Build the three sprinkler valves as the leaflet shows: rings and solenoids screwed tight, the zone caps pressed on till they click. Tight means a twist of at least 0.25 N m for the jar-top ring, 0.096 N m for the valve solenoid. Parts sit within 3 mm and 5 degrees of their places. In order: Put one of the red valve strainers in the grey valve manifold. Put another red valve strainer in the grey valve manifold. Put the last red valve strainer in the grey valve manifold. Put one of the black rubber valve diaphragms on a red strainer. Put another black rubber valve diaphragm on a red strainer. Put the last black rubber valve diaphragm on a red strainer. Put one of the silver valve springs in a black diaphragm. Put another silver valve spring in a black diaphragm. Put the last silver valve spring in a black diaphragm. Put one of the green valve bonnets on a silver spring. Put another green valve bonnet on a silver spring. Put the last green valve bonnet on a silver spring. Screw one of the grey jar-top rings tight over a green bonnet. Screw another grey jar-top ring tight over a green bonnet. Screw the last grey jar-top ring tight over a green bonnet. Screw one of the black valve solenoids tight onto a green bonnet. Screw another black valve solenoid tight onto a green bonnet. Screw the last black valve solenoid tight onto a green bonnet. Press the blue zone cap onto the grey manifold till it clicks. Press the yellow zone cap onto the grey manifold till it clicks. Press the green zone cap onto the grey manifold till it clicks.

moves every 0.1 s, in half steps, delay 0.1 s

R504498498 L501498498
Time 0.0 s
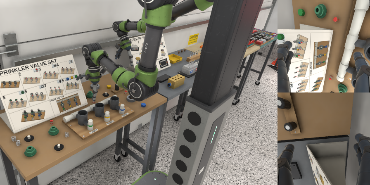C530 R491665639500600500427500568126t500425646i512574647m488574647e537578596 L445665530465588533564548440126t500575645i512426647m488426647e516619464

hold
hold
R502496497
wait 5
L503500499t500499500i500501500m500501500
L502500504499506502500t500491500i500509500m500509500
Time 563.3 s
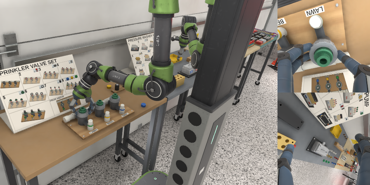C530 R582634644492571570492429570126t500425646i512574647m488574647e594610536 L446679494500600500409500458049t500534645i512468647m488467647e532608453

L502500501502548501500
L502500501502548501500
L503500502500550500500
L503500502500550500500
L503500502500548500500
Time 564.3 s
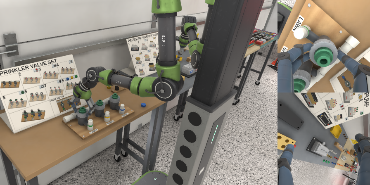C530 R582634644492571570492429570126t500425646i512574647m488574647e594610536 L446679494500600500402500521049t500534645i512469647m488467647e539607451

L504500500500504500500
hold
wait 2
L506498501t500493499i500505499m500506499
L506496501501498498500t500499500i500501500m500501500
L504496500501484498500t500501500i500498500m500498500
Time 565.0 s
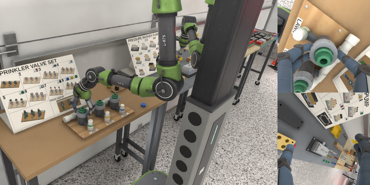C530 R582634644492571570492429570126t500425646i512574647m488574647e594610536 L446679494499600500403499526050t500534645i512469647m488467647e539607451

L504496500501466498500t500502500i500497500m500497500
L503498499500438500500t500503500i500496500m500496500
L503500499500414500500t500507500i500491500m500492500
L501500498500392500500t500508500
L499498497499378502500t500507500
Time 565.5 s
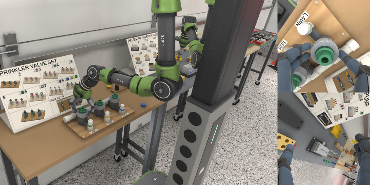C530 R582634644492571570492429570126t500425646i512574647m488574647e594610536 L447678495501600500400501498060t500540646i512464647m488462647e537607451

L497498498499370502500t500502500
L497498498499368502500t500499500
L498498499497370501500
L500498500498376499500
L500498500498394499500t500499500
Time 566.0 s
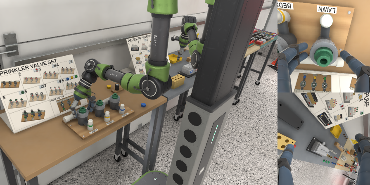C530 R582634644492571570492429570126t500425646i512574647m488574647e594610536 L447678494499600501438500421070t500544646i512458647m488458647e526609456

L501498498498416499500
L501498498498440499500
L502498497499460497500
L501498498501476498500
hold
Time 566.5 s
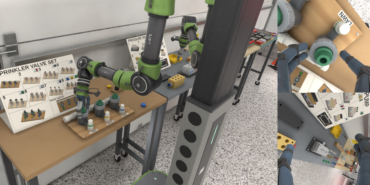C530 R582634644492571570492429570126t500425646i512574647m488574647e594610536 L446678494499600500491500400069t500544646i512458647m488458647e518610462

hold
hold
hold
Lt500492500i500508500m500508500
Lt500488500i500512500m500512500
Lt500488500i500512500m500512500
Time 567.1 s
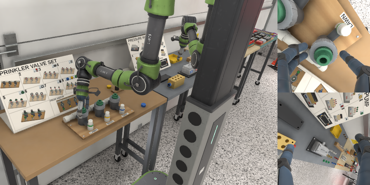C530 R582634644492571570492429570126t500425646i512574647m488574647e594610536 L446678494500600500497500400062t500540646i512462647m488461647e517610463

Lt500488500i500512500m500512500
Lt500496499i500503499m500503499
Lt500488497i500509498m500508498
Lt500479494i500515496m500515496
Lt500477493i500518496m500517496
L501498498500504500500t500476493i500519496m500518496
L501498498500512500500t500477493i500519495
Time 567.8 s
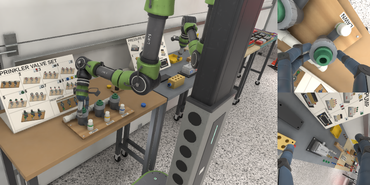C530 R582634644492571570492429570126t500425646i512574647m488574647e594610536 L446678494500600500496500400049t500533645i512467647m488467647e517610463

L503498499500522500500
L502498501499534502500
L503498499499542502500
L503498499500546500500
L503498499500548500500
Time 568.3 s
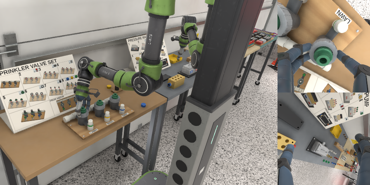C530 R582634644492571570492429570126t500425646i512574647m488574647e594610536 L446678494500600500477500403049t500533645i512467647m488468647e519610461

L503498499500550500500
L503498499499550502500
L503498499499550502500
L503498499499548502500
L503498499500548500500
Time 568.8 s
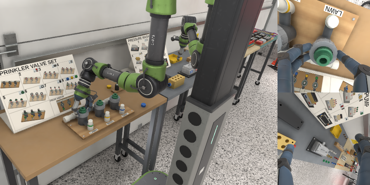C530 R582634644492571570492429570126t500425646i512574647m488574647e594610536 L446679494500600500445500416049t500534645i512467647m488468647e524610458

L503498499500548500500
L503498499500550500500
L503498499499550502500
L503498499499550502500
L503496499500548500500
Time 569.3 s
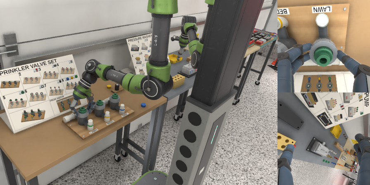C530 R582634644492571570492429570126t500425646i512574647m488574647e594610536 L446679494500600500420500440049t500534645i512468647m488468647e529609455

L503496499500548500500
L503496499502548501500
L503496499502550501500
L503496499501550503500
L503496499501550503500
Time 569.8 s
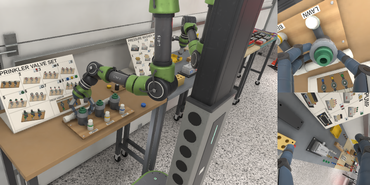C530 R582634644492571570492429570126t500425646i512574647m488574647e594610536 L446679494500600500404500473049t500534645i512468647m488468647e534608452

L503496499499546502500
L503496499500538500500
L503496499500528500500
hold
hold
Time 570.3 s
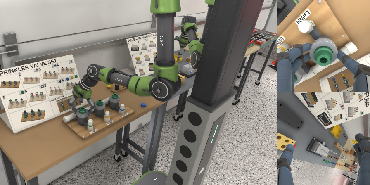C530 R582634644492571570492429571126t500425646i512574647m488574647e594610536 L446678495500600500400500495049t500534645i512467647m488469647e536608451

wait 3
Lt500488497i500509498m500508498
Lt500499500i500501500m500501500
Lt500501500i500499500m500499500
Lt500502500i500497500m500497500
Lt500503500i500496500m500496500
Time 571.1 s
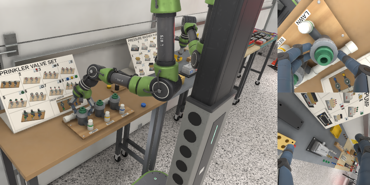C530 R582634644492571570492429570126t500425646i512574647m488574647e594610536 L446678494500600500400500497053t500536645i512466647m488467647e537607451

Lt500507500i500492500m500491500
Lt500508500
Lt500505500
Lt500501500
hold
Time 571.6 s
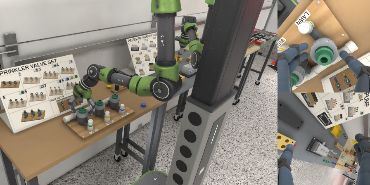C530 R582634644492571570492429570126t500425646i512574647m488574647e594610536 L447678494500600500400500498069t500544645i512458647m488458647e537607451

Li500499500
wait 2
L503488499
L503474499
L503454499
L505440503
L513442521500502500500
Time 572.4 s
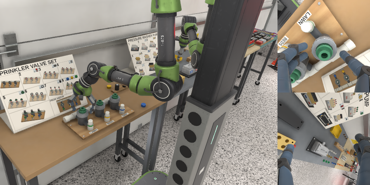C530 R582634644492571570492429570126t500425646i512574647m488574647e594610536 L447672495500600500400500498069t500543645i512458647m488458647e538607450

L521452544500504500500
L528472567500506500500
L533486583500508500500
L536496590501508498500
L537500593501508498500
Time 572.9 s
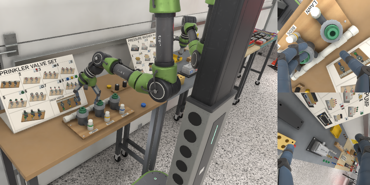C530 R582634644492571570492429570126t500425646i512574647m488574647e594610536 L451666506499600500400499502069t500543645i512458647m488458647e535608449

L538500594501508498500
L538500594500508500500
L540504595501508498500
L540506595503508499500
L538508594503508499500
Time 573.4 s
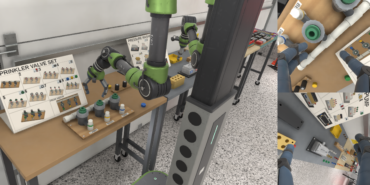C530 R582634644492571570492429570126t500425646i512574647m488574647e594610536 L459667525500600500400500507069t500543645i512458647m488458647e526609452

L539508592500508500500
L538506594500508500500
L538506594501508498500
L537504595501508498500
L537504593501508498500
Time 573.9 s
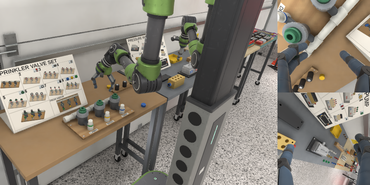C530 R582634644492571570492429570126t500425646i512574647m488574647e594610536 L466669545500600500401500513069t500543645i512458647m488458647e519610462

L537506593500508500500
L538508594502508501500
L538508594503510499500
L540510595503510499500
L539512592501508498500
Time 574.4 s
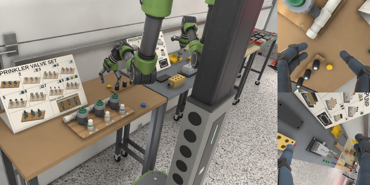C530 R582634644492571570492429571126t500425646i512574647m488574647e594610536 L475671567500600500402500519069t500543645i512458647m488458647e514608480

L539514589500506500500
L534520582
L530526573
L524530558503502499500
L520532546
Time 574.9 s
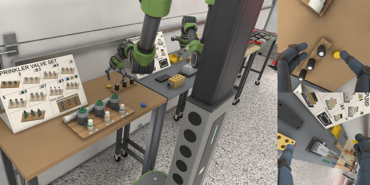C530 R582634644492571570492430571126t500425646i512574647m488574647e594610536 L481675582500600499402500522069t500543645i512458647m488458647e513604493

L514532529
L507530516
L502522504
L501512498500500500500
hold
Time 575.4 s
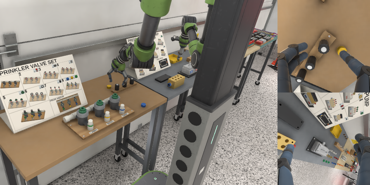C530 R582634644492571570492430571126t500425646i512574647m488574647e594610536 L483681587500600500403500523069t500543645i512458647m488458647e513601501

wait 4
L499498497
hold
hold
L498508499t500491500i500508500m500508500
L497518498t500498500i500501500m500501500
L496528500t500495500i500504500m500504500
L496534500t500495500i500505500m500505500
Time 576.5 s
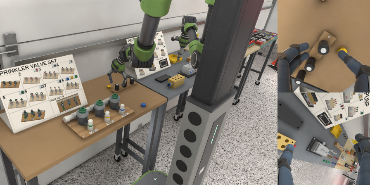C530 R582634644492571570492430571126t500425646i512574647m488574647e594610536 L483682588500600500403500523060t500539645i512462647m488461647e513601502

L497534498t500495500i500505500
L499530497t500495500i500505500m500505500
L499522497t500499500i500501500m500501500
L499516497t500496499i500503499m500503499
Lt500498500i500503500m500503500
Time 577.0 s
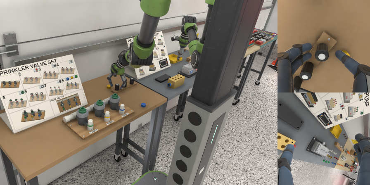C530 R582634644492571570492430571126t500425646i512574647m488574647e594610536 L482689588500600500403500523050t500534645i512466647m488466647e512599506

Lt500497500m500503500
Lt500500501
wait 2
L502498497t500495500i500504500m500504500
L504498498t500487500i500512500m500512500
Li500512500m500512500
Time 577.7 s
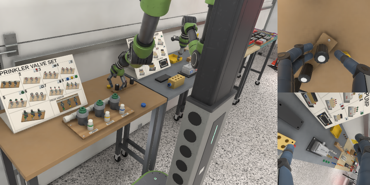C530 R582634644492571570492430571126t500425646i512574647m488574647e594610536 L482690588500600500403500523044t500531646i512470647m488470647e512599506

L504500498t500497499i500502500m500502500
Lt500494498i500505499m500505499
Lt500490497i500507498m500507498
Lt500490497m500508498
hold
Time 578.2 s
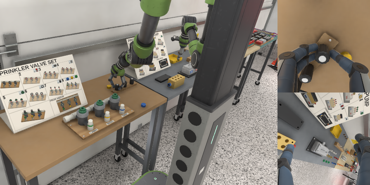C530 R582634644492571570492430571126t500425646i512574647m488574647e594610536 L483690588500600500403500523022t500519645i512480646m488480647e512599506

Lm500507498
hold
L499492497
L500480496
L500464496
L501450494
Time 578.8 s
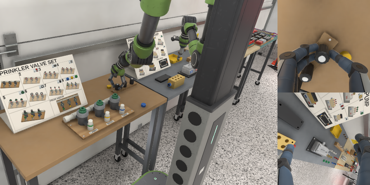C530 R582634644492571570492430571126t500425646i512574647m488574647e594610536 L483689588500600500403500523021t500518645i512481646m488480647e512599505

L496436486500496500500
L492424474500490500500
L484422459500482500500
L477422443500472500500
L474430429500466500500
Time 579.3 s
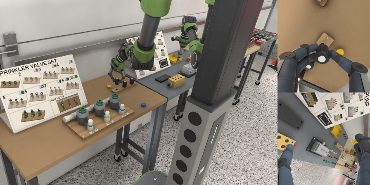C530 R582634644492571570492430571126t500425646i512574647m488574647e594610536 L482677585500600500402500518021t500518645i512481646m488480647e513603498

L471436421500464500500
L470448416498462499500
L467464412498460499500
L465476408498460499500
L464484406500460500500
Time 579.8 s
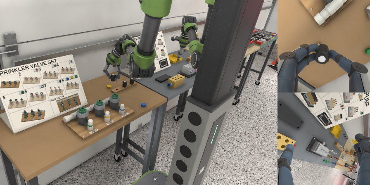C530 R582634644492571570492429571126t500425646i512574647m488574647e594610536 L476665570500600501400500493021t500518645i512481646m488480647e513606486

L464486403500460500500
L463488400499458502500
L461488399497458501500
L463488400497458501500
L464488403498460499500
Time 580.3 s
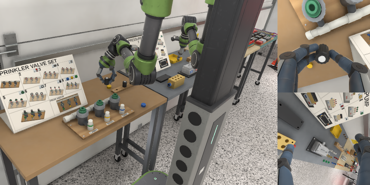C530 R582634644492571570492429570126t500425646i512574647m488574647e594610536 L468662550500600501406500465021t500518645i512481646m488480647e514609475

L465488404500460500500
L463488405500460500500
L461488404499460502500
L461488404497460501500
L463490405499458502500
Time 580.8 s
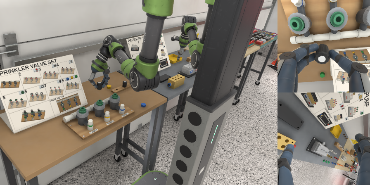C530 R582634644492571570492429570126t500425646i512574647m488574647e594610536 L460660531500600501420501440021t500518645i512481646m488480647e516610466

L467494405500458500500
L468498408500458500500
L470500411498458499500
L473502415497460501500
L476502422497462501500
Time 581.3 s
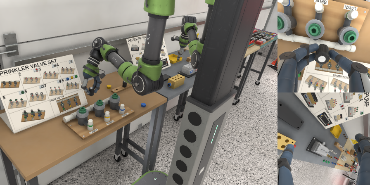C530 R582634644492571570492429570126t500425646i512574647m488574647e594610536 L453659512500600501442501419021t500518645i512481646m488480647e520610461

L478500430499466502500
L479500440499470502500
L484498447499476502500
L486498455500480500500
L490498465500484500500
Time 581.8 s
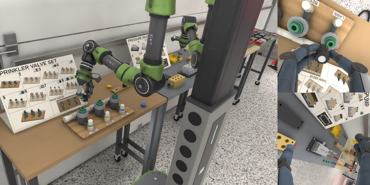C530 R582634644492571570492429570126t500425646i512574647m488574647e594610536 L448659498500600500462500407021t500518645i512481646m488480647e521610460

L493498475
L496498486497494501500
hold
hold
L501498498500500500500
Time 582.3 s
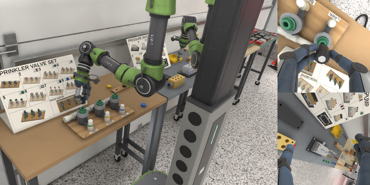C530 R582634644492571570492429570126t500425646i512574647m488574647e594610536 L446659493500600500469500405021t500518645i512481646m488480647e522610460

hold
L501500498
L501506498503496499500
L501514498504492500500
L501520498504492500500
L500522500504492500500
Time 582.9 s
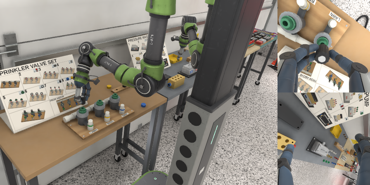C530 R582634644492571570492429570126t500425646i512574647m488574647e594610536 L446660494500600501472501404021t500518645i512481646m488480647e522610460

L502518501
L502514501
hold
hold
hold
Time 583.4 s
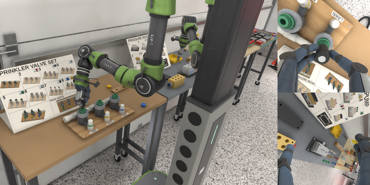C530 R582634644492571570492429570126t500425646i512574647m488574647e594610536 L446664494500600502474502403021t500518645i512481646m488480647e522610460

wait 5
L502502497
L503504495
L503506495
L502508497
L501508498
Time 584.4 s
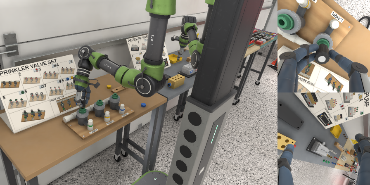C530 R582634644492571570492429570126t500425646i512574647m488574647e594610536 L447664493500600502474502403021t500518645i512481646m488480647e522610460

L501506498
L501504498
Lt500494498m500509497
hold
hold
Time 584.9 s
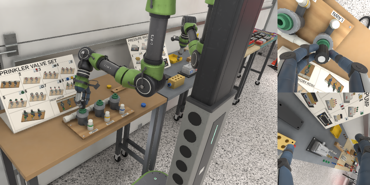C530 R582634644492571570492430571126t500425646i512574647m488574647e594610536 L446666494500600502474502403020t500518644i512481646m488479647e522610460

L502498497500508500500
L502498497500516500500
L501498498500530500500
L501498498500540500500
L501498498500546500500
L501498498500548500500
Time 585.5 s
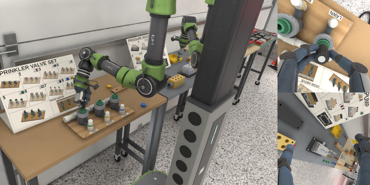C530 R582634644492571570492429570126t500425646i512574647m488574647e594610536 L446666494500600502459502409020t500518644i512481646m488480647e524610458

L501498498500548500500
L501498498500550500500
L501498498501550503500
L501498498501550503500
L502498497502550501500
